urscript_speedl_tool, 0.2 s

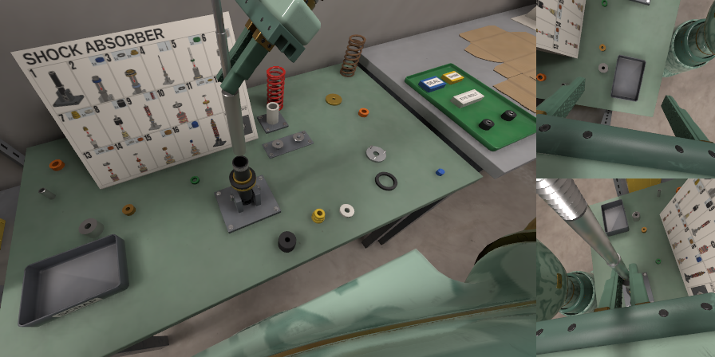R -53 191 286, -64 72 -27, -38 1 93, 11. L -429 185 114, 32 94 14, 39 0 -92, 110. Camera 544, 0 84 55, 100 0 0

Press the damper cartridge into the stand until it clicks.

speedl(in_tool([0.004, -0.025, 0.019, 0.08, -0.04, -0.10]), a=5) # right
rq_move(255) # right
speedl(in_tool([0.000, 0.000, 0.000, 0.00, 0.00, 0.00]), a=5) # left
rq_move(0) # left
